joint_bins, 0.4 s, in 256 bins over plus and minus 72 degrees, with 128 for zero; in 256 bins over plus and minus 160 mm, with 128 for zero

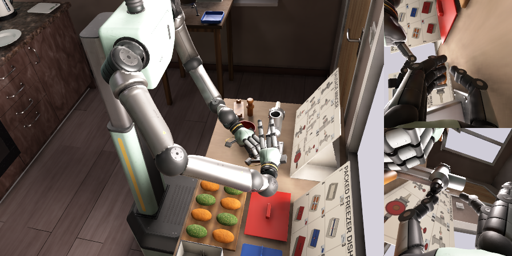R joints 49 43 -80 66 -17 65 20, 568 -113 174, 3 100 -1, -35 2 94, 42, tips 0 -29 144, 23 101 130, 0 31 146, -23 103 129. L joints 7 17 -57 91 9 -14 18, 515 -104 50, 70 -62 -34, -26 23 -94, 5, tips 0 13 145, 23 -11 147, 0 -11 147, -23 -11 147. Torso joints 836. Base. Camera 613 -1110 1154, -26 69 -67, 96 25 -11

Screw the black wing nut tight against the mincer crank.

124 129 128 130 130 127 126 95 128 125 129 128 128 128 128 128 128 128 128 128 128 128 128 128 128 128 128 12 128 128 128 128 128 128 128 128 128 128 128 128 128 128 128 128
